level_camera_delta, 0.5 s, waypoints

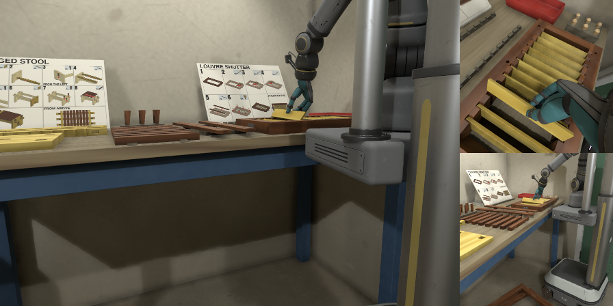R 197 36 991, -61 77 16, 77 55 32, 1, tips 13 32 105, 18 46 105, 4 46 105. Base. Camera 893, 0 17 99, 100 2 0

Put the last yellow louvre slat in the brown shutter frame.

R498502497501501500499t500510497i500494498m500497498
